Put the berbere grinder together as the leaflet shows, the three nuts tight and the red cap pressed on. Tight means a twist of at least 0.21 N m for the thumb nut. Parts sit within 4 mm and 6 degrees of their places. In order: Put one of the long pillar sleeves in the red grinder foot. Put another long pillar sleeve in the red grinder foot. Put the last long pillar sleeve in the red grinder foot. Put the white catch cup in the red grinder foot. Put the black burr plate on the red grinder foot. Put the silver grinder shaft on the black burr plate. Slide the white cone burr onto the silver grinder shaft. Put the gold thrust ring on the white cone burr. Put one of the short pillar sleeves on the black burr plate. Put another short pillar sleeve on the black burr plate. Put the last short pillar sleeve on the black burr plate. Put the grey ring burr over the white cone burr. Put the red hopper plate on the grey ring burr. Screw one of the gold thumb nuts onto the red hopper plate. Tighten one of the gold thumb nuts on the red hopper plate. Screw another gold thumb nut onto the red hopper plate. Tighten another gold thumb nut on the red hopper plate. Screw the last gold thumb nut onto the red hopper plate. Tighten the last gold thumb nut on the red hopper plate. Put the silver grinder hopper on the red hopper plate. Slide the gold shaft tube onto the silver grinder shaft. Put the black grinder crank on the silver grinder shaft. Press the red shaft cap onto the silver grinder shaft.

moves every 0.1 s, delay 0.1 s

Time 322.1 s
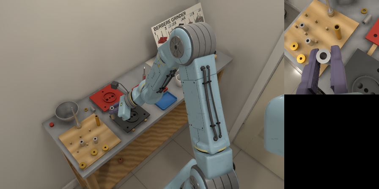C548 R469691400418557503503499600016e534588372

R545489529e527497501
R544489532e525499502
R541489533
R539489534
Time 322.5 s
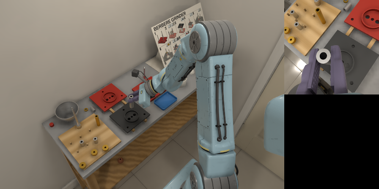C548 R489686413418557502502499600016e546586372

R538489536
R536490538500501500500
R534491540
R533491543
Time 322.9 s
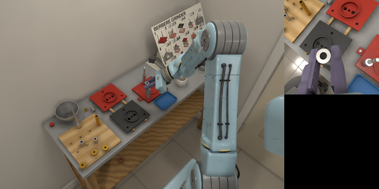C548 R505681428418557502503500600016e554588375

R530491543
R527492545
R526494546
R521496543
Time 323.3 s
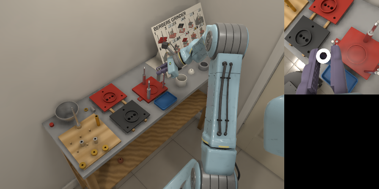C548 R519677448418557503503500600016e559595383

R516498539
R509504526
R504509513
R501507504
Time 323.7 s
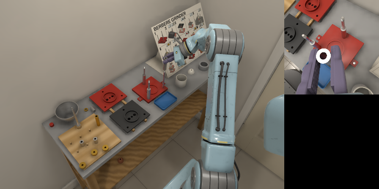C548 R526677464418557502503500600016e562605392

hold
hold
hold
hold
R500502501
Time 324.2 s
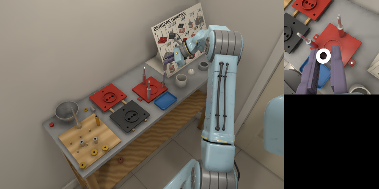C548 R527679465418557503503499600016e562607394

R500504501
R500504500
R500503500
R500503500
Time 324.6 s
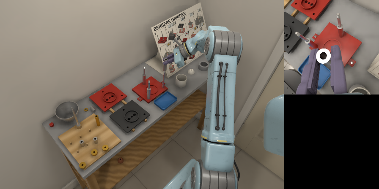C548 R527680465418557503503499600016e562608394

R500503500
hold
R500501500
hold
hold
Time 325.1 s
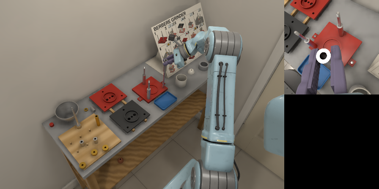C548 R527681465418557503503500600016e563608394

R500509500
R500519500
R500529500
R500536500
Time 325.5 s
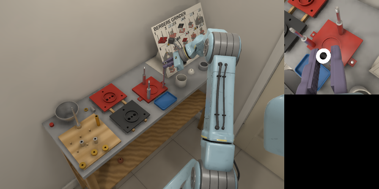C548 R527687465418557503503500600016e563610396

R500541500500500499500
R500541500
R500535500e506521511
R500528500
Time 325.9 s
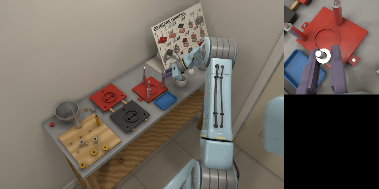C548 R526704465418558503503500600016e563619402

R500520500
R500513500500500500514
R500507500500500500508
hold
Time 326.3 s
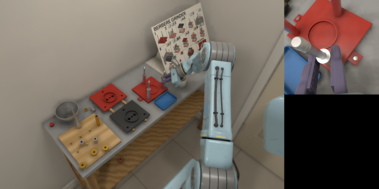C548 R526712465418558503503500600021e565625405

hold
hold
hold
R501492501
R501484502
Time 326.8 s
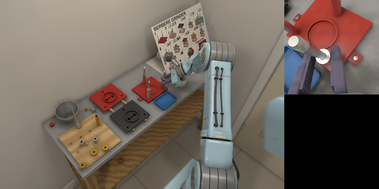C548 R526712465418558503503500600024e565626405

R500474502
R499467501
R500460500
R501457500500500499500
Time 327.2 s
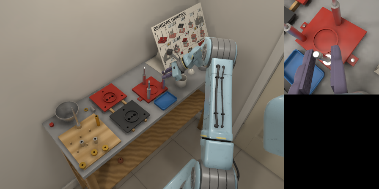C548 R526700465419558503503500600024e564619402

R506465504500498495500
R512476508500496491500
R516493511500495487500
R519506512500494485540
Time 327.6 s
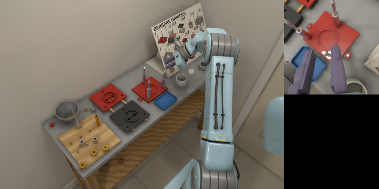C548 R530687468425566500499499600024e562612397

R520515513500494484540
R520519513501494484540
R520521513502494484537
R520524513502494484500
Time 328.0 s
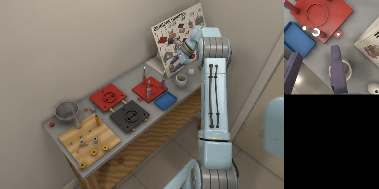C548 R539693473443582494489500599052e559618401

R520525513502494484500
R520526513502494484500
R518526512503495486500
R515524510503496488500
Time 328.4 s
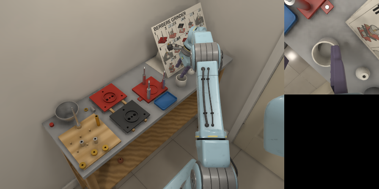C548 R548704479464593492480500598070e555627406

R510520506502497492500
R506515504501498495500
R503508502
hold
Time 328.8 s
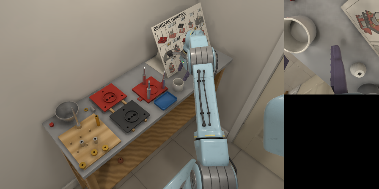C548 R552712481474596493476500597070e553633409

hold
hold
R498495497
R495491492
